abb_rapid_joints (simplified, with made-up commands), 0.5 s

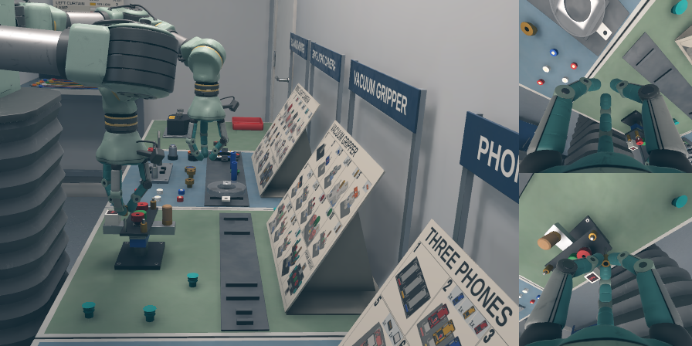R joints 89 16 -106 126 -129 92 62, 334 -27 137, 0 0 -100, -93 -38 0, 7, tips 0 -11 146, 11 6 146, -9 5 146. L joints 91 55 -104 102 -120 92 -2, 484 326 150, 0 0 -100, 93 -36 0, 17, tips 0 17 147, 14 -8 147, -15 -8 146. Torso joints 480. Base. Camera 504 -1087 523, 8 96 -28, 100 -7 4
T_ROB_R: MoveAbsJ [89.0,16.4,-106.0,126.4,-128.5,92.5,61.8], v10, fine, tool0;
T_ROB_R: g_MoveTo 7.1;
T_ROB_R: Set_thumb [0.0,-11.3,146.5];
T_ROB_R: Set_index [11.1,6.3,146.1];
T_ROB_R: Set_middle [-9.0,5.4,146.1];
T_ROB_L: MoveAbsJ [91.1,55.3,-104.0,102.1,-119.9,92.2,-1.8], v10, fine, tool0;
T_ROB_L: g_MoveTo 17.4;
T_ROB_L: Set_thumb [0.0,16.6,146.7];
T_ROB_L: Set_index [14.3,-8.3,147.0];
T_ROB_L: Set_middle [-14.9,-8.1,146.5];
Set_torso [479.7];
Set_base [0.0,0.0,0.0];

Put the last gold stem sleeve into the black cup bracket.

T_ROB_R: MoveAbsJ [88.1,16.3,-106.8,125.9,-129.6,92.0,61.9], v10, fine, tool0;
T_ROB_R: g_MoveTo 0.0;
T_ROB_R: Set_thumb [0.0,-1.1,141.1];
T_ROB_R: Set_index [-2.2,-1.1,138.8];
T_ROB_R: Set_middle [2.1,-2.4,139.1];
T_ROB_L: MoveAbsJ [91.2,55.3,-104.0,102.1,-119.9,92.2,-1.9], v10, fine, tool0;
T_ROB_L: g_MoveTo 17.2;
T_ROB_L: Set_thumb [0.0,15.9,146.7];
T_ROB_L: Set_index [14.3,-8.4,147.0];
T_ROB_L: Set_middle [-14.9,-8.3,146.5];
Set_base [0.2,0.0,0.0];
